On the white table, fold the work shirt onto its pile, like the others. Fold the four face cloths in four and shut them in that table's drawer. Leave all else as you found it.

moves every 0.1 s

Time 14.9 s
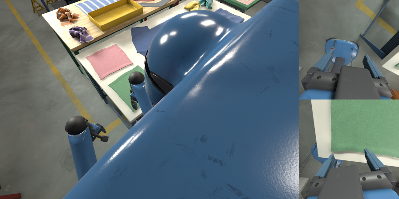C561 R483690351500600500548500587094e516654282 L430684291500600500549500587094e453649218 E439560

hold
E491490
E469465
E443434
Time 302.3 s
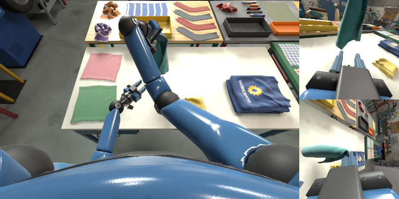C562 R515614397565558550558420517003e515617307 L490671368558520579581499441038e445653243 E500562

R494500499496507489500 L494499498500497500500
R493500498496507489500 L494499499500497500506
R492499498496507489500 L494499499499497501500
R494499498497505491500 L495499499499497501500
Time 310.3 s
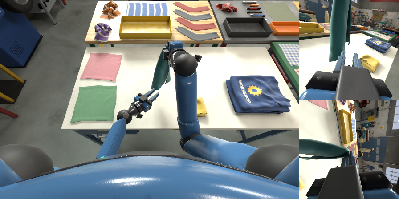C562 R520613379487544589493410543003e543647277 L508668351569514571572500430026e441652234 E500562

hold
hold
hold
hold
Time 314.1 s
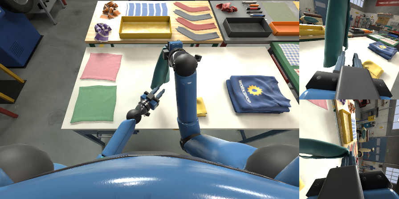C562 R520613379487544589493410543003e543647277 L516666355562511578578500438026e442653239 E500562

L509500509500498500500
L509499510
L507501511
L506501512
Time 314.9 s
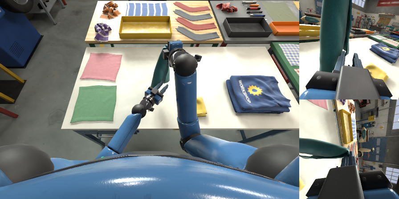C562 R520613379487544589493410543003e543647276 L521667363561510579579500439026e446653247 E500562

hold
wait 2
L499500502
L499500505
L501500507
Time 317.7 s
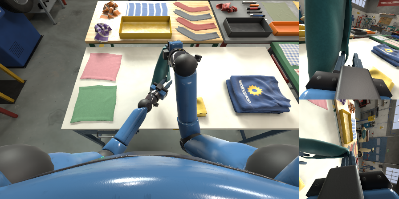C562 R520613379487544589493410543003e543647277 L528668372560510579580500440026e452652257 E500562

L505500501500500500506
L504501500
hold
hold
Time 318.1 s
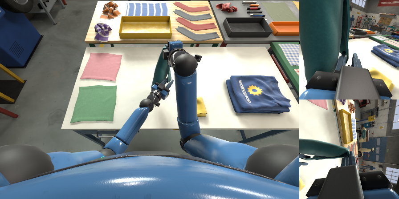C562 R520613379487544589493410543003e543647277 L530668372560510579580500440022e453652258 E500562

hold
hold
hold
hold
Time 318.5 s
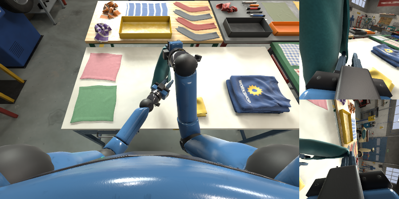C562 R520613379487544589493410543003e543647277 L530668372560510579580500440022e453652258 E500562

hold
hold
hold
hold
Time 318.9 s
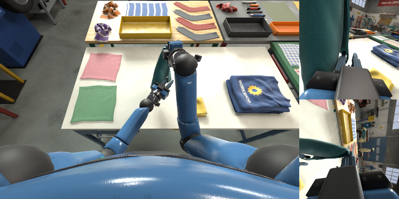C562 R520613379487544589493410543003e543647277 L530668372560510579580500440022e453652258 E500562

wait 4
L500499500500500500478
hold
hold
hold
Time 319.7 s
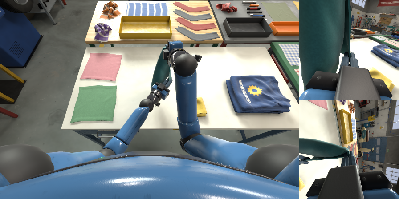C562 R520613379487544589493410543003e543647277 L530668372560510579580500440003e453652258 E500562

hold
hold
hold
hold
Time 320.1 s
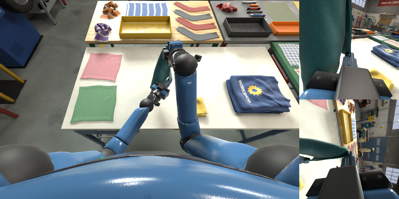C562 R520613379487544589493410543003e543647277 L530668372560510579580500439003e453652258 E500562

hold
hold
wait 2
R501500500499502503500 L499499497500501501500
R501500500498504507500 L498498495500501503500
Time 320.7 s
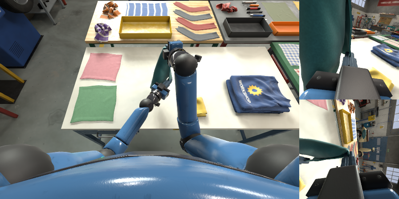C562 R520613379487544589494410544003e543647277 L530668372560510579579500439003e453652258 E500562

R502500499497506511500 L497497493500501504500
R502500498497508513500 L495496491500501504500
R502500498497509515500 L494496491500502504500
R502500498497509515500 L493495491500502505500
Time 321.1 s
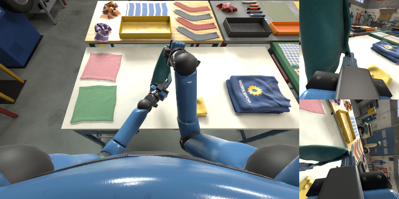C562 R521613379489546588518414547003e543647277 L528667368562515577578505437003e450653254 E500562

R502501498496509515500 L492494492500501505500
R502501498496509516500 L492494492500501505500
R502501498497509515500 L492494492500502505500
R502501497497509515500 L491493492500502505500
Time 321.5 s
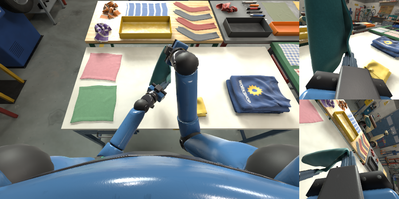C562 R522614378490548587544424547003e543647278 L524664365562520576576511436003e448653250 E500562

R502501497496509515500 L490493492500502505500
R502501497496509515500 L490493493501501505500
R502501497497509515500 L489493493501501507500
R502502496497509515500 L488493493501501509500
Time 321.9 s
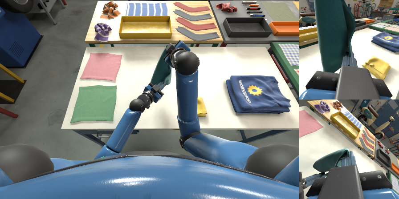C562 R523614377491550586567439543003e543647278 L519661361561525575573518434003e446653247 E500562

R502502496497509515500 L487491494502501510500
R503503495497510515500 L486491494502501510500
R503503494497510515500 L484490494502501511500
R503503494497510514500 L483489494502501511500
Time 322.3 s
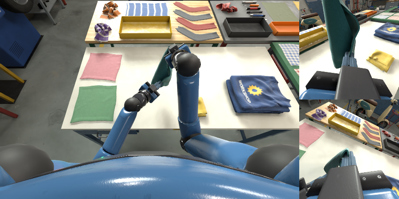C562 R524615375491552585583456535003e543647277 L514658359559531575569529434003e444653244 E500562

R503504494497510514500 L482489494502501511500
R502505493497510515500 L481489494502501511500
R503505493497510515500 L481489495502501511500
R503505493497510515500 L481489496502501511500
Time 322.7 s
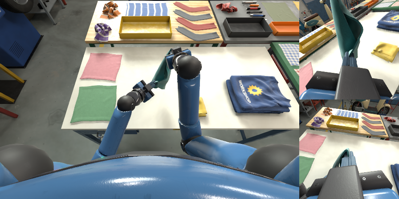C562 R525618372493555583596481521003e544648275 L504652356553540575560544434003e444653242 E500562

R503505493496509514500 L482489496502501511500
R502505493496509514500 L483490495501501510500
R502505492497510515500 L483491496501501510500
R502505492497510515500 L484492496501501511500
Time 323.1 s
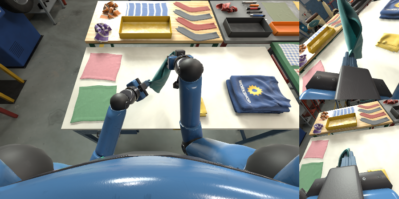C562 R526620369492557581600504507003e545649272 L496648354548546575551555434003e443653241 E500562

R502505492496510514500 L485491496501501510500
R503506492496511514500 L485491496500501510500
R503507492496511514500 L485492496500501510500
R502507492496510513500 L485492497500500510500
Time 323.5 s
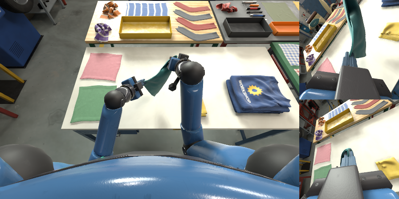C562 R528623365492561579596525490003e546649270 L490644352541553574541562433003e444653242 E500562

R502507492496510514500 L485492497500500510500
R502507491496511514500 L486493496500501509500
R502507491496510514500 L486493497499501509500
R501508491496510514500 L487493497499501510500
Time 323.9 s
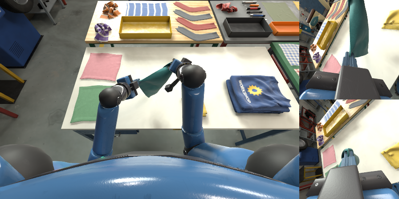C562 R528626361491564576586544473003e547650267 L483641350534559574531567432003e445653245 E500562

R501508492496511514500 L487494498500500510500
R501507492496511514500 L488495498500500509500
R501507492496510514500 L489497498499501509500
R500507492496510513500 L490498498499501509500
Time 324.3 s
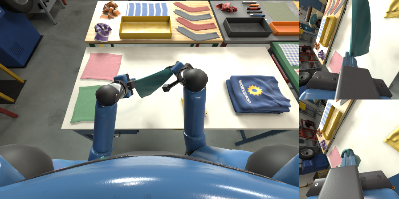C562 R529630358489567574569559457003e548651264 L478639349526564573520570432003e446653248 E500562

R500506492495511513500 L491498498499500507500
R500506492495511514500 L492498498498500505500
R500506493496511514500 L491499499498500504500
R500506493496511513500 L492499499498500504500
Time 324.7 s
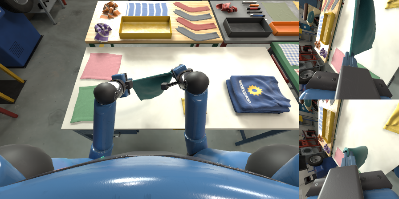C562 R528633354487569571547567443003e549652261 L474638349520567571514570430003e446653250 E500562

R501505493496511513500 L493499499498500504500
R501505493495511513500 L492499499498500504500
R501505494495511513500 L492499499498500504500
R501505494496512513500 L493499499498500504500
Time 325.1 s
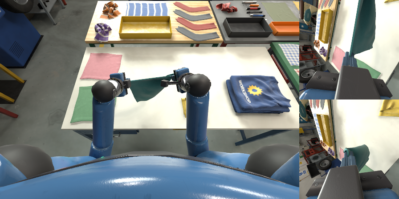C562 R528635351484571568525570433003e550652258 L471638348517570569510569428003e447653253 E500562

R502505494496512512500 L493499499498500504500
R502505494496511512500 L493500499498500504500
R501504495496509510500 L495500499498500503500
R502502497497507507500 L496500499499499503500
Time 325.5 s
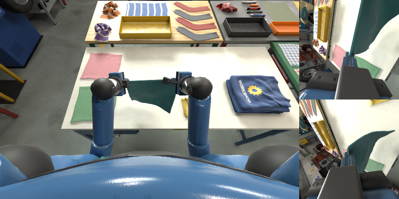C562 R528638348480572566498567426003e551653255 L469638348514573567506567426003e447653255 E500562

R503501499
R503501500500502500500
hold
hold
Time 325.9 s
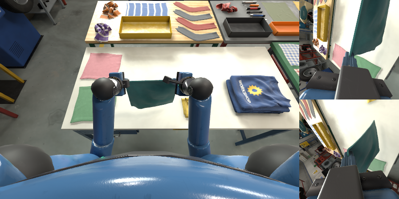C562 R528638348479572566493566425003e551653255 L469638348512573567505567426003e447653255 E500562

hold
hold
hold
hold
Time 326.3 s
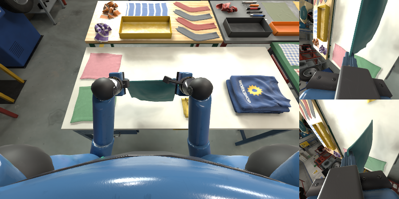C562 R528638348479572566493566425003e551653255 L469638348512573567505567426003e447653255 E500562

hold
hold
hold
hold
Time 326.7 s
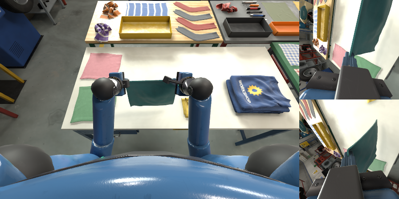C562 R528638348479572566493566425003e551653255 L469638348512573567505567426003e447653255 E500562

hold
hold
hold
hold
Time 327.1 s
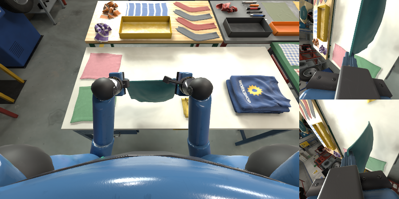C562 R528638348479572566493566425003e551653255 L469638348512573567505567426003e447653255 E500562

hold
hold
hold
hold
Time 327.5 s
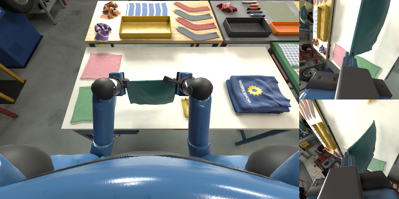C562 R528638348479572566493566425003e551653255 L469638348512573567505567426003e447653255 E500562

hold
hold
hold
hold
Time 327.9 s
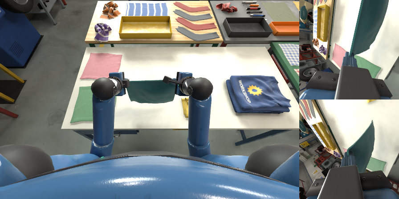C562 R528638348479572566493566425003e551653255 L469638348512573567505567426003e447653255 E500562

hold
hold
hold
hold
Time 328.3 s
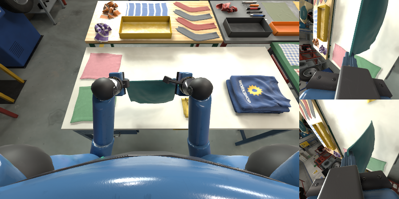C562 R528638348479572566493566425003e551653255 L469638348512573567505567426003e447653255 E500562

hold
hold
hold
hold
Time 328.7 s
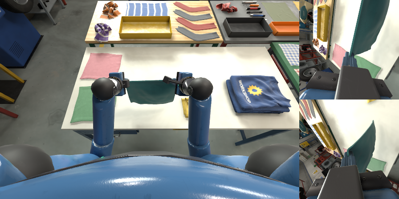C562 R528638348479572566493566425003e551653255 L469638348512573567505567426003e447653255 E500562

hold
hold
hold
hold
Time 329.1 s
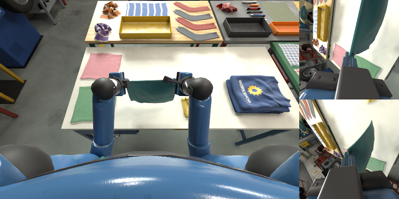C562 R528638348479572566493566425003e551653255 L469638348512573567505567426003e447653255 E500562

hold
hold
hold
hold
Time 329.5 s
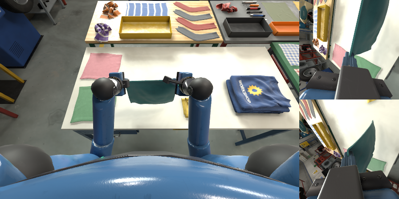C562 R528638348479572566493566425003e551653255 L469638348512573567505567426003e447653255 E500562

hold
hold
hold
hold
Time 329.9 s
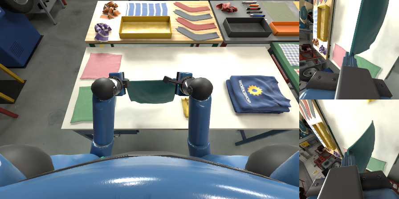C562 R528638348479572566493566425003e551653255 L469638348512573567505567426003e447653255 E500562

hold
hold
hold
hold
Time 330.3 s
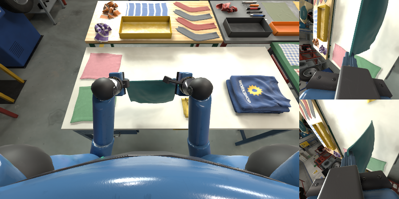C562 R528638348479572566493566425003e551653255 L469638348512573567505567426003e447653255 E500562

hold
hold
hold
hold
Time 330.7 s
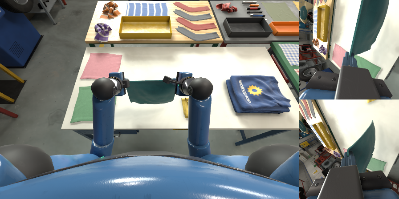C562 R528638348479572566493566425003e551653255 L469638348512573567505567426003e447653255 E500562

hold
hold
hold
hold
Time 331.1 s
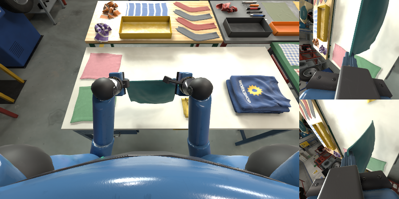C562 R528638348479572566493566425003e551653255 L469638348512573567505567426003e447653255 E500562

hold
hold
hold
hold
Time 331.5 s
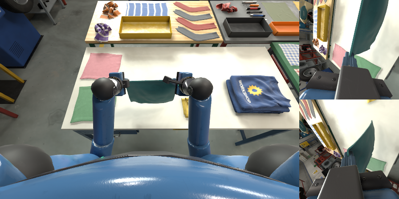C562 R528638348479572566493566425003e551653255 L469638348512573567505567426003e447653255 E500562

hold
hold
R502502493499501498500 L498502493498500500500
R502505485497501498500 L498505485497500500500
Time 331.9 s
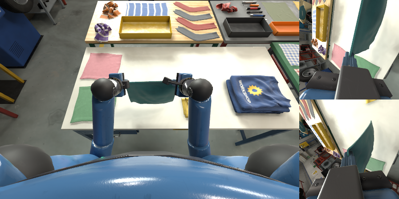C562 R527639346480573565493565424003e551653253 L469639346513575565505565424003e447653254 E500562

R502509478495501498500 L498509477495500501500
R502514473494501498500 L498513471493500501500
R502519473493500498500 L499518472493499500500
R502523478492500498500 L499522478492499500500
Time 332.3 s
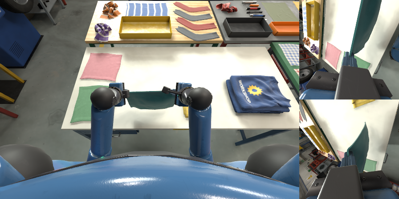C562 R527646335480579558494558419003e553653246 L469646335513580558505558419003e445653246 E500562

R502525495492500499500 L498525494492500501500
R502527512493500499500 L498527511493500500500
R503527521494500499500 L498527520494500500500
R503525523495499499500 L498525523495500500500
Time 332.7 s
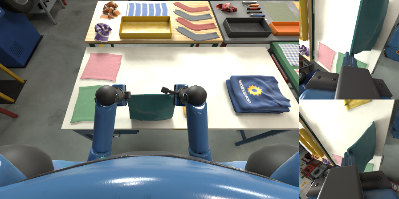C562 R527657340480585549495549413003e553653246 L469657339513586550504549413003e445653246 E500562

R503523523496499499500 L498523522496500500500
R503522523497500498500 L499521522497500501500
R503521523497500498500 L498521522497500501500
R503520524497500499500 L498521523497500500500
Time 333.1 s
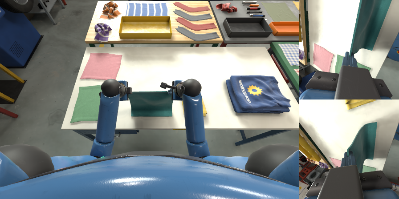C562 R528666349480587545496545411003e551653253 L469666348513588545503545411003e447653253 E500562

R503521525497500499500 L498521524497499500500
R503522525497500498500 L498522525497499501500
R503522524 L498521525498500501500
R503521524499501499500 L498521524498500500500
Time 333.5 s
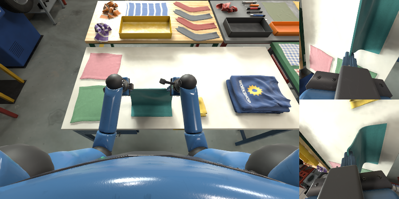C562 R528677360480589541496541409003e550652261 L469677360513590541503541409003e448652261 E500562

R503521524 L498521523
R503521524 L498521523
R503521525 L497521524
R503521525 L497522524
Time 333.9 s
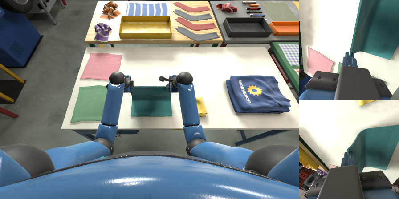C562 R528686371480589540495540409003e550650269 L469686371514591540503540408003e449650269 E500562

R503522524 L498522523
R503521523 L498521523
R503516519 L497516519
R504511514 L497511513
